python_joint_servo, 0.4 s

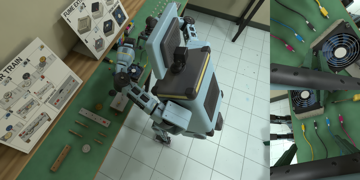R joints 108 71 -62 116 112 -82 -44, 451 -264 904, 1 50 -86, 100 0 1, 110. L joints 132 -7 -91 71 98 -90 -69, 499 -113 877, 0 0 -100, -55 84 0, 15. Torso joints 297. Base. Camera 119 595 1892, 21 -43 -88, -90 -43 0
right.servo_j([1.890, 1.231, -1.082, 2.032, 1.954, -1.431, -0.772])
right.gripper.move(0.110)
left.servo_j([2.307, -0.123, -1.590, 1.237, 1.716, -1.579, -1.205])
left.gripper.move(0.015)
torso.move(0.297)
base.move(0.000, 0.000, 0.000)

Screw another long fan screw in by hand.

right.servo_j([1.893, 1.231, -1.079, 2.032, 1.957, -1.435, -0.769])
left.servo_j([2.335, -0.128, -1.618, 1.234, 1.747, -1.561, -0.346])
torso.move(0.296)
